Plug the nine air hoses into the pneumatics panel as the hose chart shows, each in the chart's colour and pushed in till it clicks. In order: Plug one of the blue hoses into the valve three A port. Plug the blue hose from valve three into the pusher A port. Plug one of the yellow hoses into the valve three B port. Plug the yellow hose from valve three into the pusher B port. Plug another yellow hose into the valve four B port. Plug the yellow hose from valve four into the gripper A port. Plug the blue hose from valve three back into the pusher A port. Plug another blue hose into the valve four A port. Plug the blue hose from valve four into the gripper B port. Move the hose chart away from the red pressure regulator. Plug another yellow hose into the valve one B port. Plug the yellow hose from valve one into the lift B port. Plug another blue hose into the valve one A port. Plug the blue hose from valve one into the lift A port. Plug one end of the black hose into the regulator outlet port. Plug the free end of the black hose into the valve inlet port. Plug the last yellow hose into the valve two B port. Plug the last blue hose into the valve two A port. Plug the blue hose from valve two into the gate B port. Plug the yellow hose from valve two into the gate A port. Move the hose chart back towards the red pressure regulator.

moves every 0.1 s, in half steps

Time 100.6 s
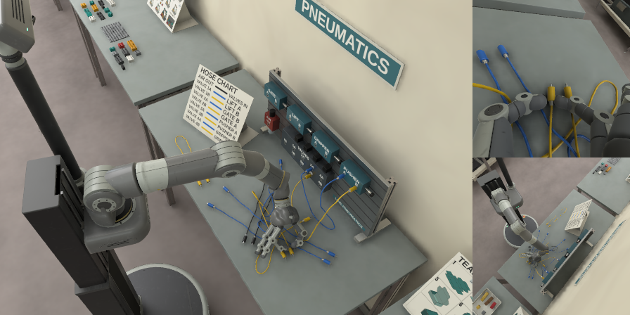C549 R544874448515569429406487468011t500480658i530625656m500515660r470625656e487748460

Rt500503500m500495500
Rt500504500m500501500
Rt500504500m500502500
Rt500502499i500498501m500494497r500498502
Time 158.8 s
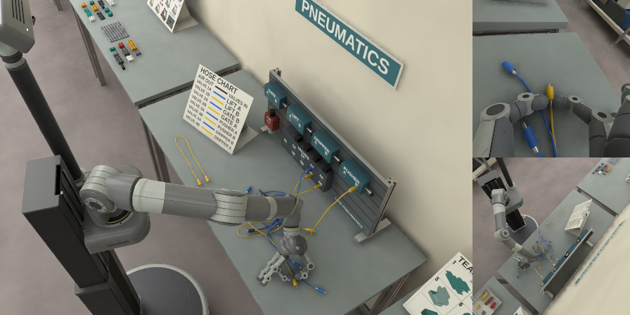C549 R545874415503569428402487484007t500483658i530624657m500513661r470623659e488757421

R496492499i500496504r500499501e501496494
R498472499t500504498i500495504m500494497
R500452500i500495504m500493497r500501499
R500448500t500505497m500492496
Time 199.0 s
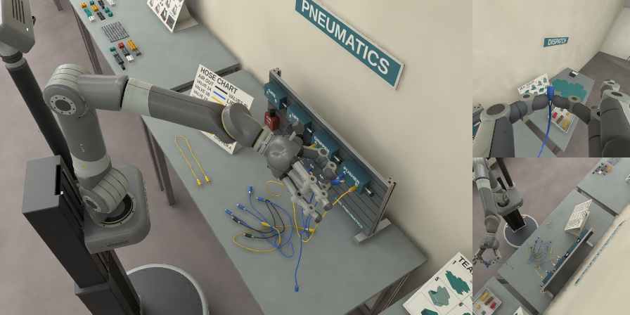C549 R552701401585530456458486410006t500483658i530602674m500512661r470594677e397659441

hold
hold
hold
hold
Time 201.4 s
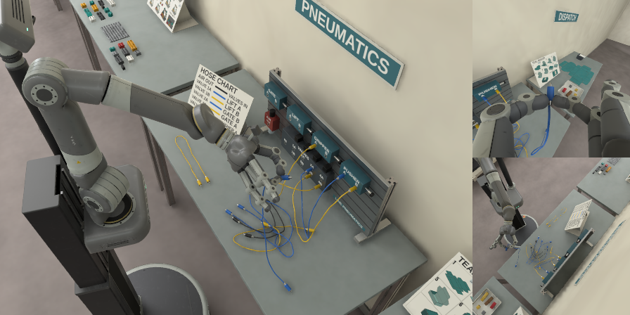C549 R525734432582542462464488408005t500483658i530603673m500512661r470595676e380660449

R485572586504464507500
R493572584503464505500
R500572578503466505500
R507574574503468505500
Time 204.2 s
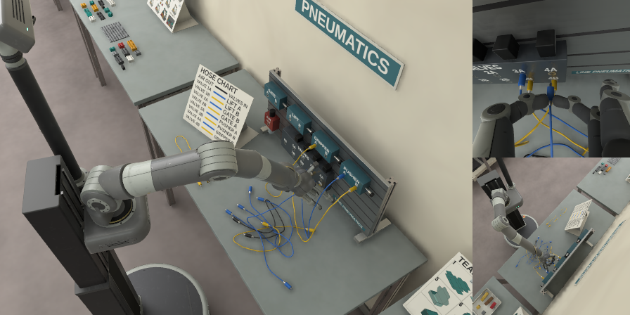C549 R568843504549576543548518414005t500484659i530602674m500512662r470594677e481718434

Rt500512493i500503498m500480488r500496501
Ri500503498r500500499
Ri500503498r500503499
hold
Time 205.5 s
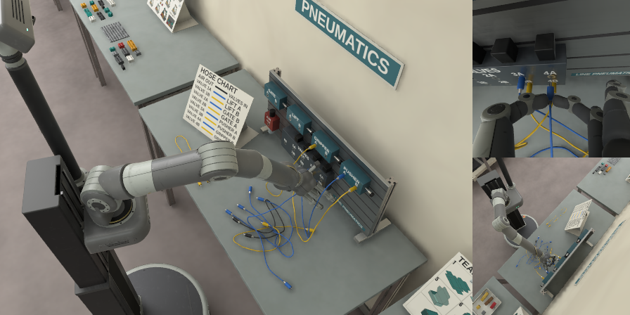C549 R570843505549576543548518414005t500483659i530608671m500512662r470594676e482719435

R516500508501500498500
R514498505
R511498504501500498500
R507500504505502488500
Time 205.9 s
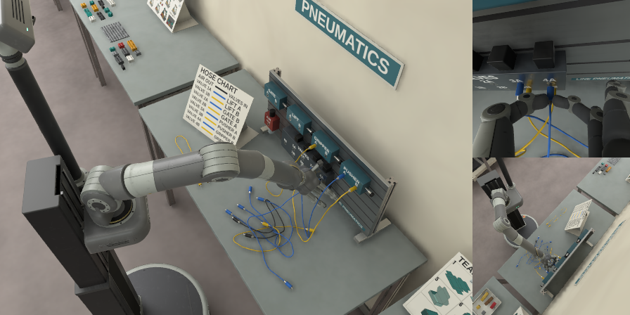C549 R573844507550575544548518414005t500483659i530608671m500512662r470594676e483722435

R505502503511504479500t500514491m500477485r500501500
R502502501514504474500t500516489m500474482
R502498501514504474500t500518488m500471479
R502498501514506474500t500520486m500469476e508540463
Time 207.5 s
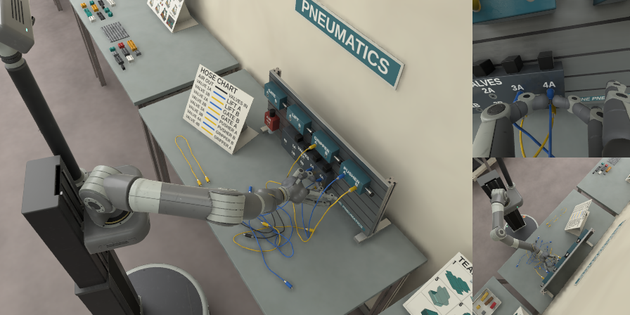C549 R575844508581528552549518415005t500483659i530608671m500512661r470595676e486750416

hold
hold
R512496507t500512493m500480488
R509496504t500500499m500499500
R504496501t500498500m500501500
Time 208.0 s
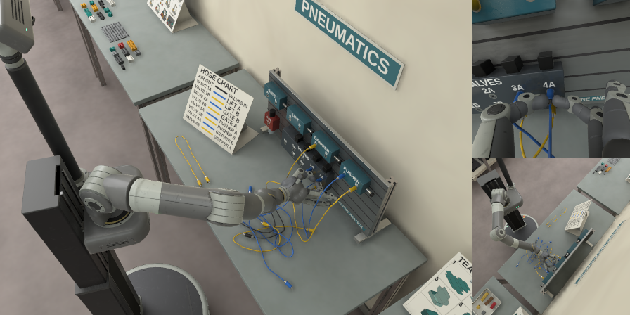C549 R575844508581528552549518415005t500483659i530608671m500512661r470595676e486750416

R498494499500500498500t500497500m500503500
R481486488t500496500m500505500
R464474478t500493500i500505497m500509500r500509496
R444464470497500505500t500487500i500511492m500514499r500517491
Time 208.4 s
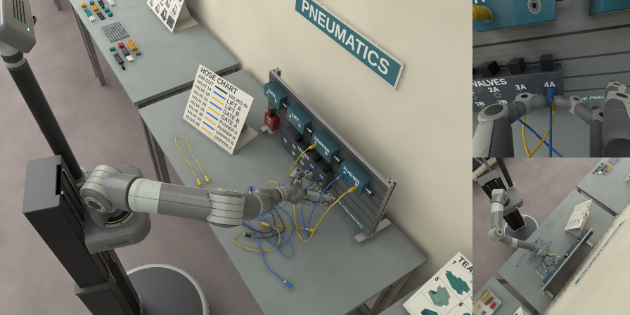C549 R571840505581527552549517415014t500479659i530608670m500516661r470596676e485746413

R421460469493498512500t500490500r500517490
R402458468490496519500t500494499i500507495r500515490e468394477
R387462467489494523500i500505495r500513490e460382487
R383468464487496524500i500506495r500512491e453386493
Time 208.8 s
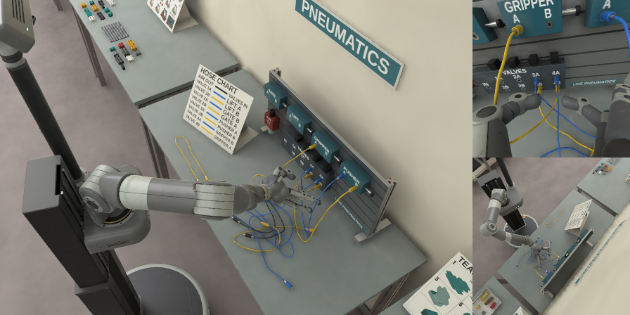C549 R550832498576541551549518414034t500470658i530617664m500528661r470616664e478724407

R388478455485502522500i500507494e451398499
R414500434484518518500i500506495e464424513
R444524411485536514500r500501499e485458522
R476542399484550510500r500501499
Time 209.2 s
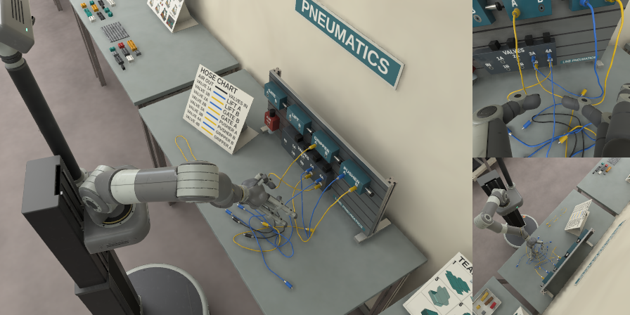C549 R530832483575556536534514407035t500470658i530624657m500528661r470624658e471708409

R499552391483558508500
R505556392483560508500
R509556389483562508500
R509556391486564510500
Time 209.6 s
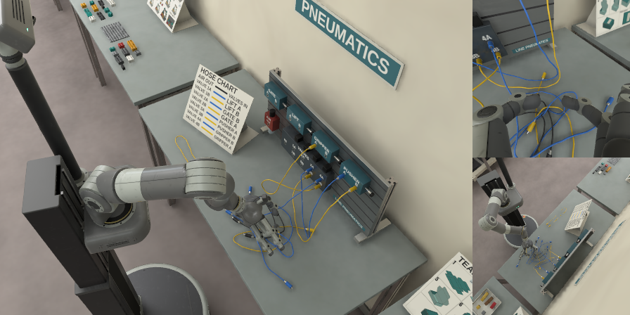C549 R531842461579562500496505400035t500470658i530625657m500528661r470625657e475713414

R509556391486564511500t500504500m500495499
R509556391487562513500t500505500e524540521
R509554393489562513500m500495500e521544511
R510548403493556512500t500499500m500499500e518540508
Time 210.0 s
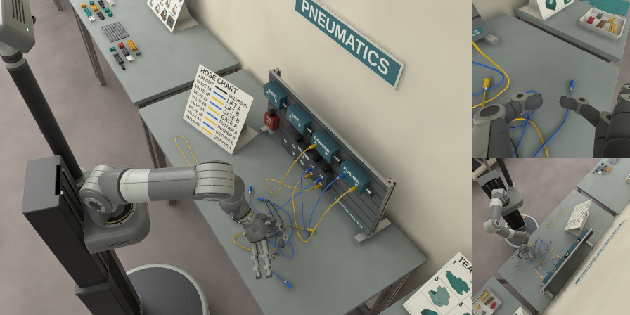C549 R533856433561567457447493416027t500474658i530625657m500524660r470625657e480722418

R510540420495546512500t500503498i500498501m500492497r500497503e514534505
R505528445496532509500t500501500i500500499m500499500r500500499e509524504
R503516470497520507500t500504498i500499501m500492497r500498502e506518501
R503506485499510502500t500510495i500499501m500484492r500496503
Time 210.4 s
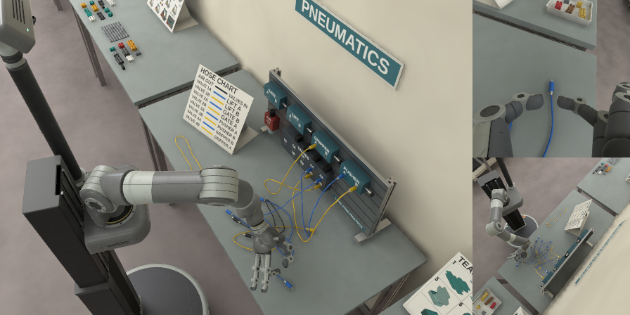C549 R534862419543569441428487432021t500475657i530620661m500520659r470622659e482727418

R501504494t500501501i500505496m500502501r500504496
R500502498500502500500r500503497
R500500498
Rt500497501i500503497r500501499
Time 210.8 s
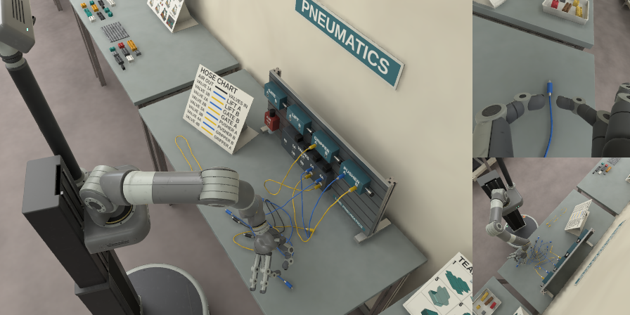C549 R534862418542569441427487433019t500477658i530623659m500520659r470624657e483728418

hold
hold
Ri500503497
hold
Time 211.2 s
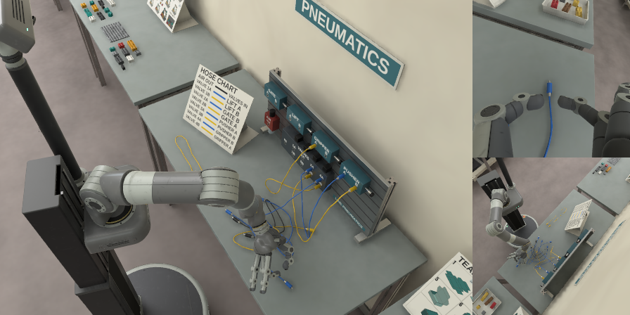C549 R534862418542569441427487433022t500476657i530622660m500521660r470624657e483728418

Ri500504496
hold
hold
R508512490
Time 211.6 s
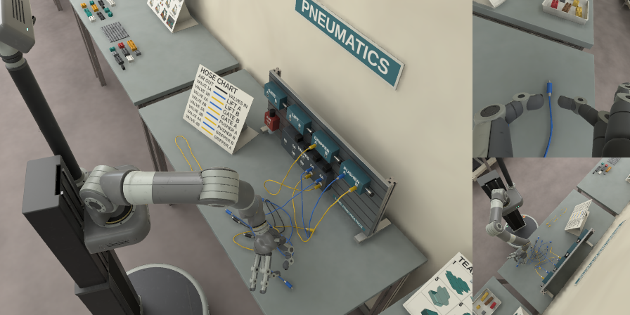C549 R534862418542569441427487433022t500476658i530622659m500521660r470624657e483728418

R517526477498502500500
R522540472
R519548475500502502500
R509540486e505538488
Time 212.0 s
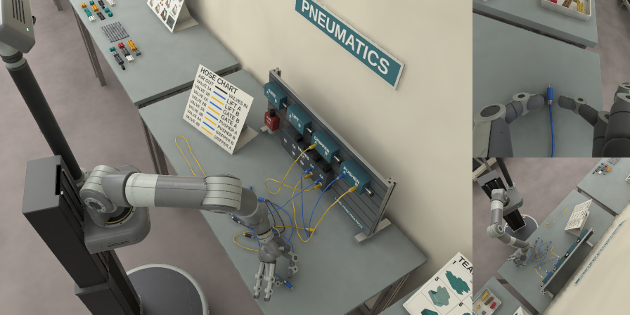C549 R538871413540569439426485435022t500476658i530622659m500521660r470624657e484736417

R503528495
R500514500
hold
hold
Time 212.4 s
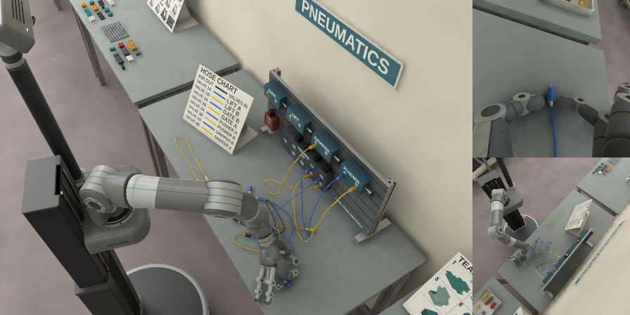C549 R538874412540569439425486435021t500477657i530622659m500522660r470624657e485739416

Rt500503501i500503497m500496500
hold
Rt500504501m500495500
Rt500503501i500503497m500495500
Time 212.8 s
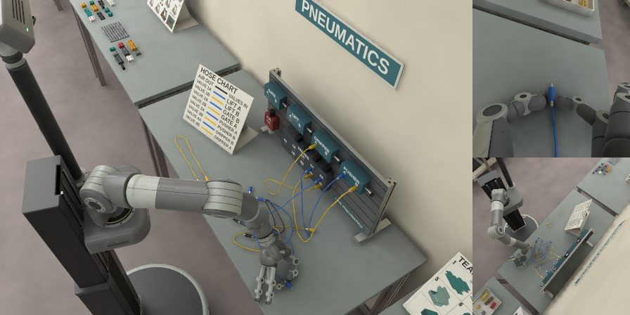C549 R538874413540569440426486435015t500479657i530621660m500518660r470624657e485739416

Rt500503501m500495500
Rt500503501m500495500
Rt500503501m500495500
Rt500503500m500495500
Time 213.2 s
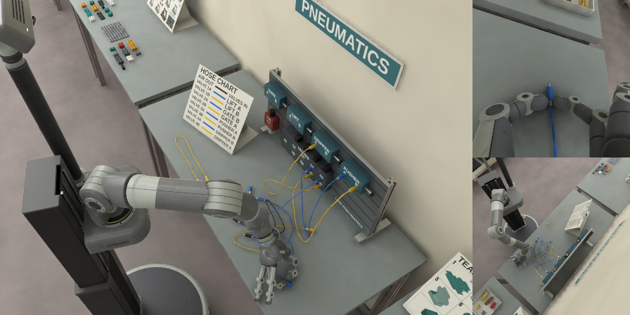C549 R538874413540569440426486435007t500482657i530621661m500513660r470624657e485739416

Rt500502499m500494497r500499501
Rt500510494i500501499m500482489r500494505
Rt500517488i500497503m500472478r500493506
Rt500520487i500493505m500469476r500492506
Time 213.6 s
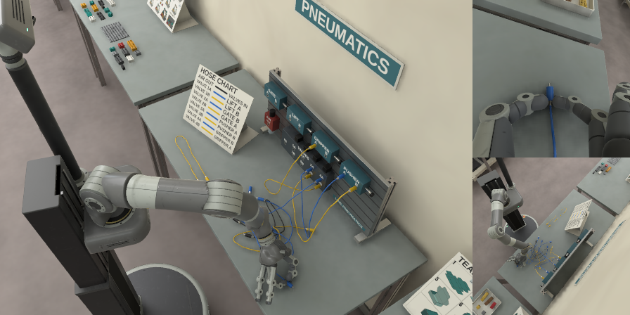C549 R538874413540569440426486435006t500482658i530619662m500512660r470621660e485739416

R497502497t500522486i500492506m500468475r500492506
R498496499i500493505m500467475r500492506
R500484498t500522485i500492505r500492506
R502462500i500492505r500492505
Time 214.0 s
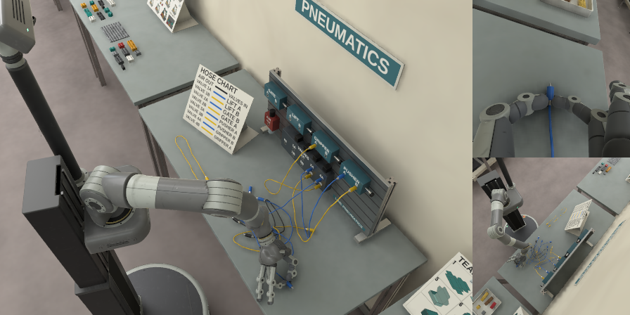C549 R538872412540569439426485435006t500483659i530610669m500512660r470614665e485737416

R500448500t500521485i500493504m500469477r500492505
R498452500t500518488i500492505m500474482r500492505e488462493
R500466500t500515491i500492505m500478486r500492505
R502482500t500513492i500493504m500480488r500492505
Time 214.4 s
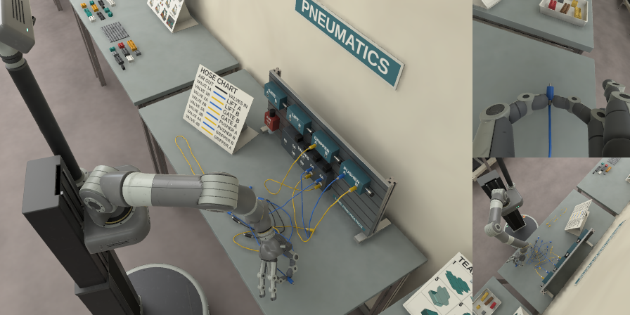C549 R538863412540569440426486435006t500483659i530601674m500512660r470605671e482729415

Rt500511493i500498501m500484490r500491504
Ri500501499r500491504
hold
R500500502500498498500i500501499
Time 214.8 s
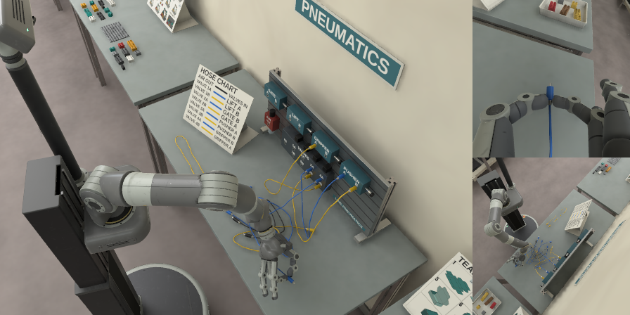C549 R538862412540569440426486435006t500483659i530599675m500512661r470595676e482728415

R502498510498490499500i500499500
R505494519495480497500
R510490533490464494500i500497501r500501500
R512484551487448491500e500496502
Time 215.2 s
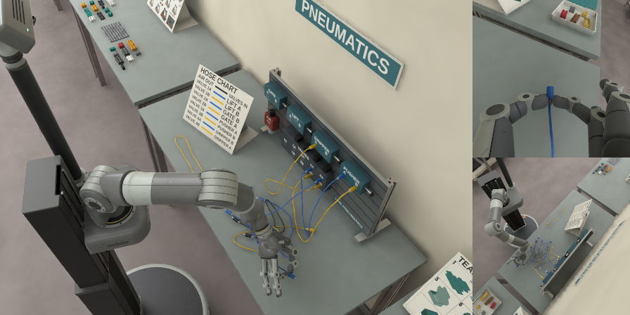C549 R540861417551565444437484424006t500483659i530597675m500512661r470594676e482727417

R515476571488440493500t500512492i500497501m500482489
R518468586486438495500t500514490m500479486
R522460602484440500500t500516489m500476484
R522454612481446505500t500518487m500473481e493462539
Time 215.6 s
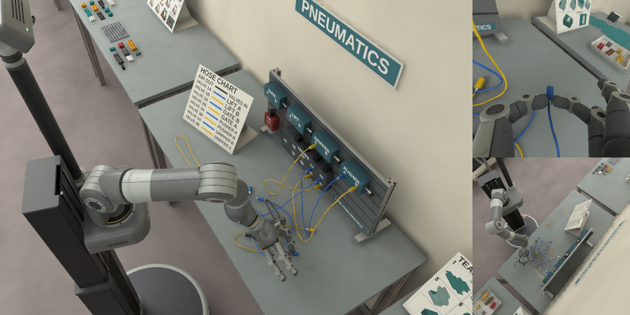C549 R544854436574559467476476406006t500483659i530595676m500512661r470595676e482723421

R521446612481454505500t500520486m500470478
R518440611483458506500t500522484m500468475
R517432607483462506500
R516426603485466506500e471438542
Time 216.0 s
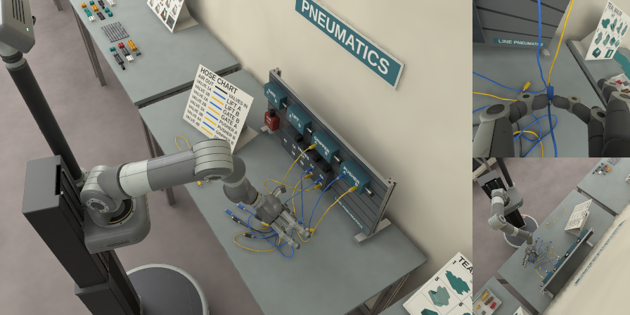C549 R549840461580558484509462408006t500483659i530594676m500512661r470595676e478711432

R513420600487470507500e463434535
R512414594488474509500e455432537
R512410594487474507500e451432536
R514410591489476507500e451440536
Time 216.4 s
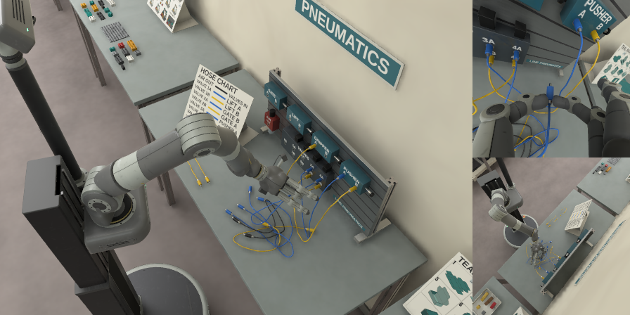C549 R552822483579561495531453417006t500483659i530594676m500512661r470595676e469697440

R522420585489480507500e461456534
R535434578491484504500t500521484i500499500m500470477r500499500e477476532
R550460564495490503500t500519486m500472480r500498501e500502527
R558486546t500516489i500495502m500477485r500495502
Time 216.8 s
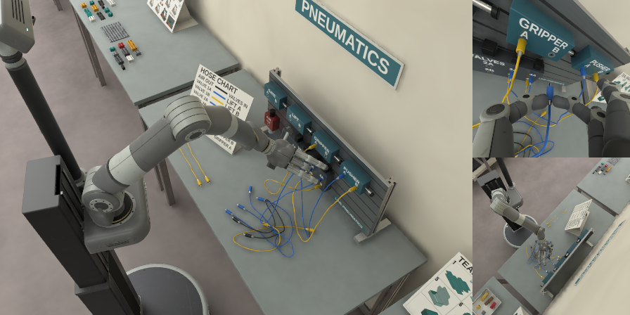C549 R559807500577564500542450425006t500483659i530593676m500512661r470594676e464691448

R550498529t500513491m500482489r500495502
R533498519t500515490i500498501m500479487r500498501
R517498510t500517488i500502500m500476484r500502499
R507500503t500516489i500502499r500502499
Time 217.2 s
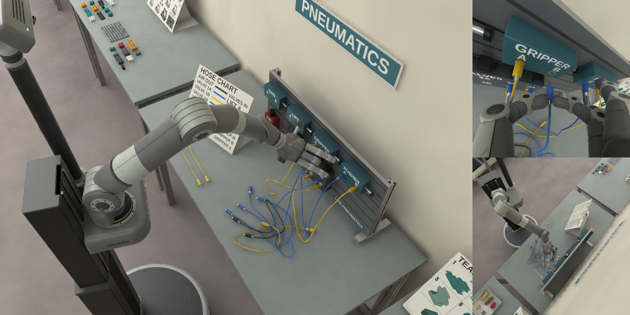C549 R567807505576564500542450425006t500483659i530591678m500512661r470591678e467695451

Rt500514492i500499500m500479487r500499500
Rt500512493i500499500m500482489r500499500
Ri500501500r500501500
Ri500503499r500503499
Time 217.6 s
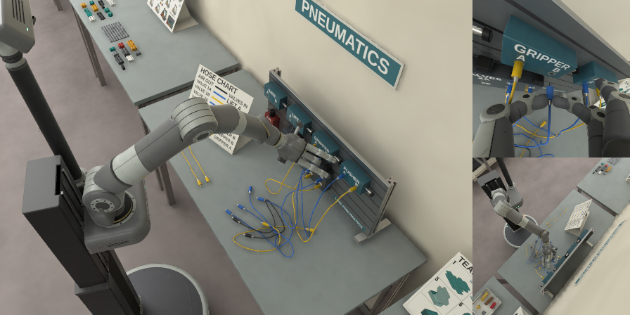C549 R568807505577564500542450425006t500483659i530591678m500512661r470591678e467696451

R502500501
R509498504503498495500
R516498506504496493500
R518498506503498495500
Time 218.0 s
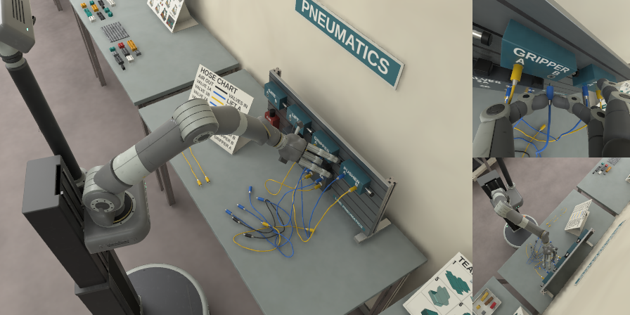C549 R570807506578562502542450424006t500483659i530594677m500512661r470593677e468697450

R518498508t500513492i500501500m500480488r500501499
R514500509501500498500t500515490m500477485
R512500507501498498500t500517489m500474482
R509500502506494490500t500519487m500471479r500501500
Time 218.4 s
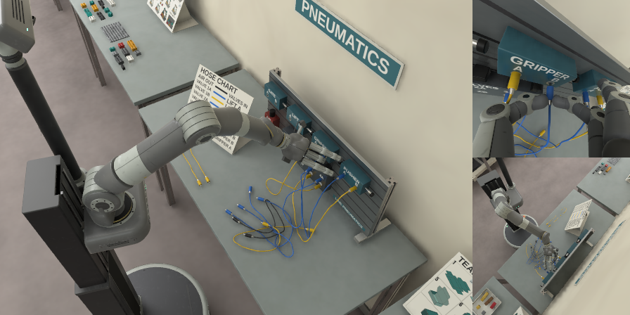C549 R572807507579561504542450425006t500483659i530595677m500512661r470594676e469698451

R506500501510490483500t500521486m500469477
R504502499513486478500t500523484m500466473
R504500499514484474500
R504500499514482474500
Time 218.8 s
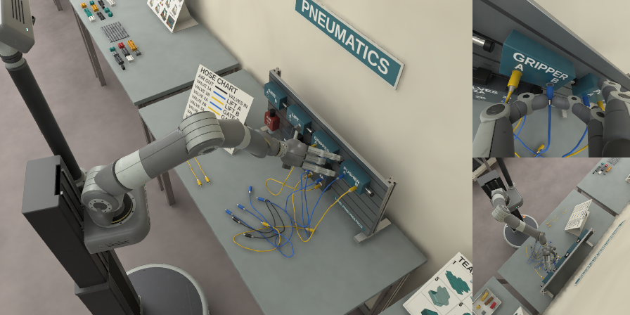C549 R573807507586548516542450424005t500483659i530595677m500511661r470595676e473702442

R504500501514482474500t500524484e529548433
R505498503516482474500
R507498504516482474500
R510496506511486479500
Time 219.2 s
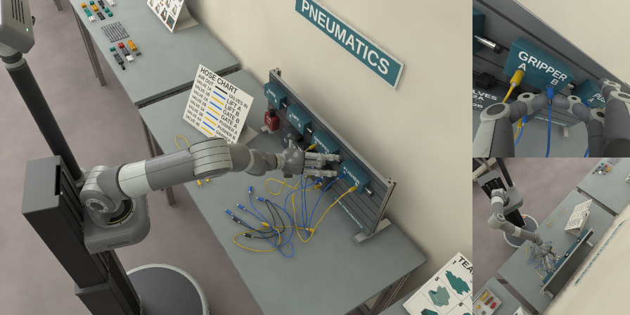C549 R573807507590529532543450425005t500483659i530595677m500512661r470595676e478713429

R510498508507490488500
R515496511
R517494512
R520494514
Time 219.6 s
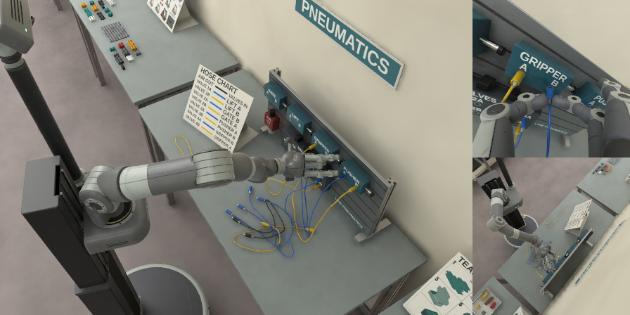C549 R573807508590524536544450425005t500483659i530595677m500512661r470595676e480716426

R522496513
hold
hold
hold
R512498507t500521486i500503498m500469477r500503499
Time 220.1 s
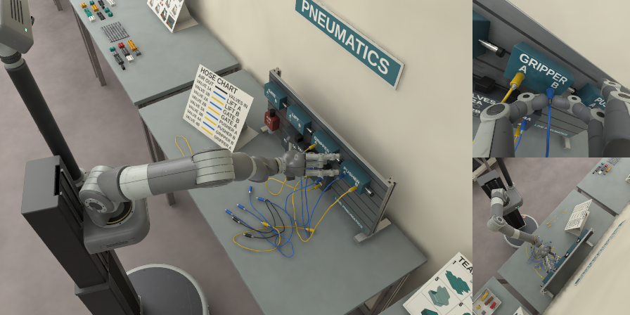C549 R574807508590524537544450425006t500483659i530595677m500512660r470595676e480717427

R510498506t500508493i500514492m500486489r500514493
R505498503t500494499i500517491m500508498r500524485
R498496500t500488499i500522487m500516499r500522486
R479486497t500486500i500518487m500519501r500518487
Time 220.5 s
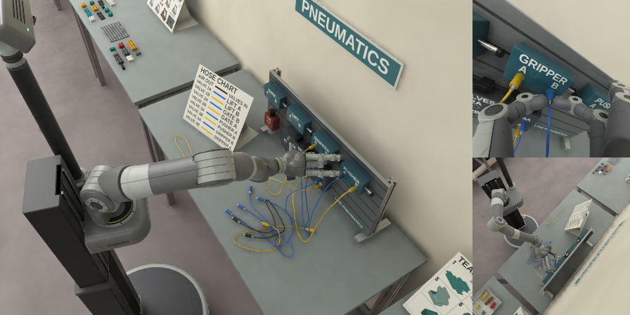C549 R574807509590523537544450425013t500479657i530612667m500516658r470615665e480716426

R458478489t500486501m500513502
R440472479497504503500t500490500i500508493m500504501
R427470470494508510500t500496500i500504497r500502498
R415470452495510515500t500501500
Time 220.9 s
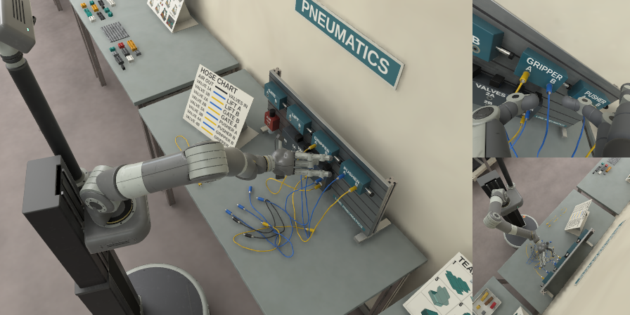C549 R562801504590527534543450425038t500466658i530625657m500528660r470623659e474706424

R409466435500514518500t500504500
R415462419509516519500r500503497
R423458411514516517500
R432456405518516516500
